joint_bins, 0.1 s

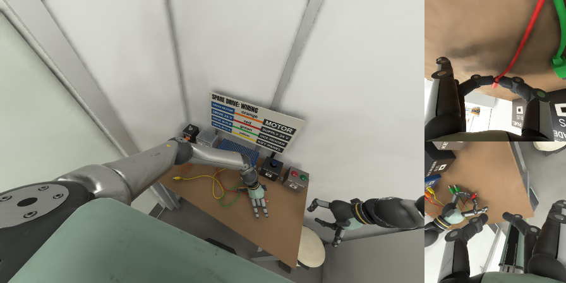R joints 96 77 -122 117 -49 5 -109, 411 -313 187, 6 37 -93, -56 -75 -34, 26, tips 0 -23 145, 23 100 132, 0 21 147, -23 103 129. L joints 58 7 -100 67 -41 -5 -28, 464 -133 18, -4 -48 -88, 98 15 -12, 6, tips 0 15 129, 23 -86 142, 0 -9 131, -23 -78 145. Torso joints 911. Base. Camera 128 24 814, 61 23 -76, 35 -94 0

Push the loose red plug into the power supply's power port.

128 128 128 128 128 128 128 53 128 128 128 128 128 128 128 128 128 128 128 128 131 141 130 148 125 123 133 0 128 131 130 128 129 129 128 124 132 128 129 128 128 128 128 128
